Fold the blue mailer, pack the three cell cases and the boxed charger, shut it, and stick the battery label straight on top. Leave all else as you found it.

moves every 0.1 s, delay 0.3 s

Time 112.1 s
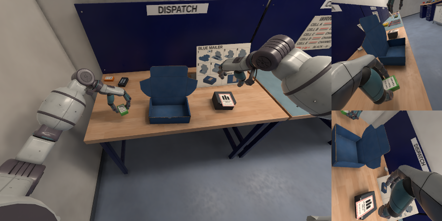C549 R583603393536588530435500576072t521512654i530604655m506604654e654580275 L440648386513597480420499440040t522473653i530413655m506412655e377624281

L555491504501480500500
L555494504501480500500e535519506
L556496504501481500500e541520507
L557498504501481500500
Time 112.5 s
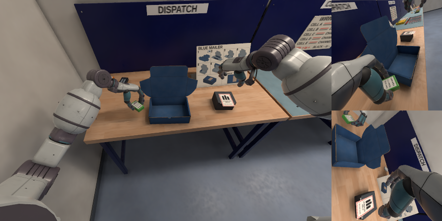C549 R583603393536588531435500576072t521512654i530604655m506604654e654580275 L463643388519597485440499420040t522473653i530413655m506412655e387631283

R500500500 L558499504501480500500
L558500505501480500500
L557500505501480501500
L556500506500480501500
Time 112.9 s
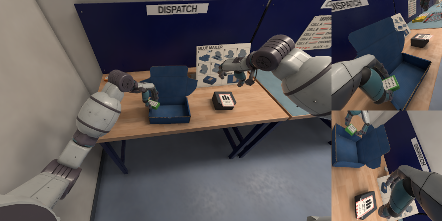C549 R583603393536588531435500576072t521512654i530604655m506604654e654580275 L486642390523597491465499406040t522473653i530413655m506412655e404638286

L557501505500480501500e549504514
L555501505501482501500e533494521
L535500503501488501500e515491518
L513500502e504495509
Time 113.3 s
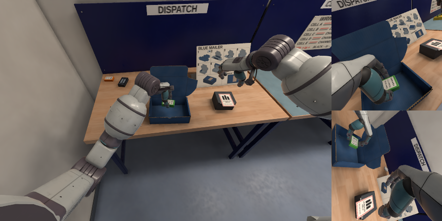C549 R583603393536588531435500576072t521512654i530604655m506604654e654580275 L509642393525597497493499400040t522473653i530413655m506412655e426642291

hold
hold
hold
hold
